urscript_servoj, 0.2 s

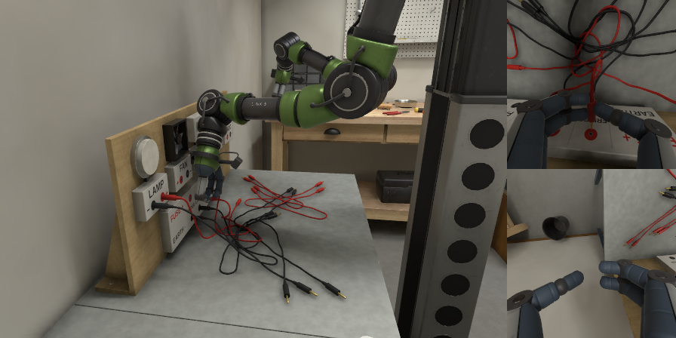R joints 33 -9 122 -27 -81 -122, 383 -460 1054, 20 0 -98, 0 100 0, 19, tips 0 -19 129, 12 18 131, -12 18 131. L joints -21 6 81 -34 -94 -73, 486 119 895, 4 -9 -99, 9 99 -9, 4, tips 0 11 128, 12 -10 130, -12 -10 130. Torso joints 809. Base. Camera 225 874 1252, 18 -93 -33, -98 -18 -2
servoj([0.5796, -0.1635, 2.1353, -0.4778, -1.4197, -2.1366]) # right
rq_move(216) # right
set_thumb([0.000, -0.019, 0.129]) # right
set_index([0.012, 0.018, 0.131]) # right
set_middle([-0.012, 0.018, 0.131]) # right
servoj([-0.3698, 0.1050, 1.4050, -0.5962, -1.6410, -1.2696]) # left
rq_move(246) # left
set_thumb([0.000, 0.011, 0.128]) # left
set_index([0.012, -0.010, 0.130]) # left
set_middle([-0.012, -0.010, 0.130]) # left
set_torso([0.809])
set_base([0.000, 0.000, 0.0000])

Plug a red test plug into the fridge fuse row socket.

rq_move(215) # right
servoj([-0.3692, 0.1235, 1.3883, -0.6022, -1.6491, -1.2670]) # left
rq_move(255) # left
set_thumb([0.000, 0.002, 0.122]) # left
set_index([0.012, -0.003, 0.127]) # left
set_middle([-0.012, -0.002, 0.126]) # left
